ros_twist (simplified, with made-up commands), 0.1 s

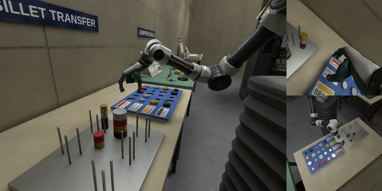R 492 -394 124, 1 5 -100, 96 -29 0, 68, tips 15 5 124, 24 88 126, 6 88 125, -10 41 66, -22 39 60. Base. Camera 463 276 339, -5 -94 -34, -100 4 3

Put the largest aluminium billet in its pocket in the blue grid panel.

twist: {linear: {x: 0.041, y: 0.221, z: 0.027}, angular: {x: -0.02, y: -0.03, z: 0.57}}
gripper: {position: 0.068}
thumb: {thumb_x: 0.000, thumb_y: 0.000, thumb_z: 0.000}
index: {index_x: 0.000, index_y: 0.000, index_z: 0.000}
middle: {middle_x: 0.000, middle_y: 0.000, middle_z: 0.000}
ring: {ring_x: 0.000, ring_y: 0.000, ring_z: 0.000}
little: {little_x: 0.000, little_y: 0.000, little_z: 0.000}
cmd_vel: {linear: {x: 0.000, y: 0.000}, angular: {z: 0.00}}
